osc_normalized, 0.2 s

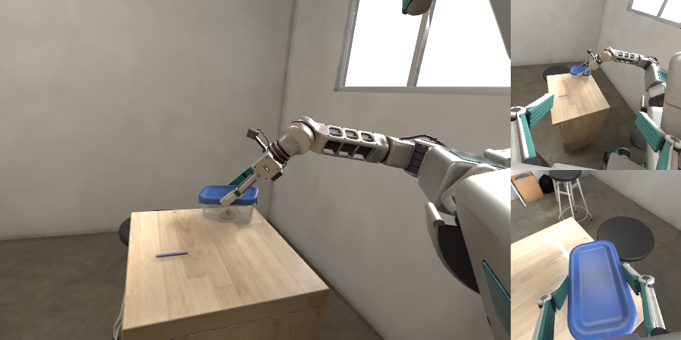R 691 -495 82, 68 10 -73, 29 -95 14, 97. L 409 19 420, 25 -83 -50, -96 -27 -2, 144. Camera 339 196 355, 36 -90 -25, -91 -40 10

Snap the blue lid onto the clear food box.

[-0.009, -0.014, -0.017, 0.048, -0.021, 0.000, -0.20, 0.000, 0.000, 0.000, 0.000, 0.000, 0.000, -1.00]
